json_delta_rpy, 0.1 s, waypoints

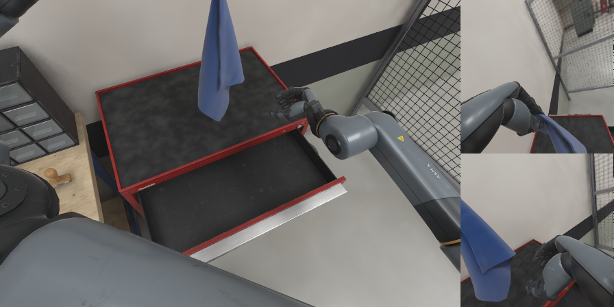R 585 57 1146, 11 82 -56, 99 -11 5, 37, tips 17 20 123, 26 73 125, 6 73 124, -15 73 121. L 652 253 1405, 15 -22 -96, -95 22 -20, 0, tips 15 -39 124, 24 -51 125, 6 -51 124, -13 -47 121. Camera 116 24 1622, 50 18 -84, 34 -94 0

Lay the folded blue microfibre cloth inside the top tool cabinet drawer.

{"right": {"position": {"x": 0.3, "y": -0.3, "z": 0.5}, "rotation": {"roll": 0.3, "pitch": 0.1, "yaw": -1.0}, "grip": 0.29, "thumb": {"thumb_x": 0.0, "thumb_y": 3.6, "thumb_z": -0.5}, "index": {"index_x": 0.0, "index_y": -4.1, "index_z": -0.5}, "middle": {"middle_x": 0.0, "middle_y": -1.0, "middle_z": 0.0}, "ring": {"ring_x": 0.0, "ring_y": -3.0, "ring_z": 0.0}}, "left": {"position": {"x": -0.2, "y": -4.4, "z": 0.4}, "rotation": {"roll": -1.9, "pitch": -1.1, "yaw": 6.9}, "thumb": {"thumb_x": 7.1, "thumb_y": -37.0, "thumb_z": -19.5}, "index": {"index_x": -2.0, "index_y": 22.9, "index_z": -11.1}, "middle": {"middle_x": 0.0, "middle_y": 9.7, "middle_z": -5.8}, "ring": {"ring_x": 0.4, "ring_y": -0.9, "ring_z": -0.4}}}
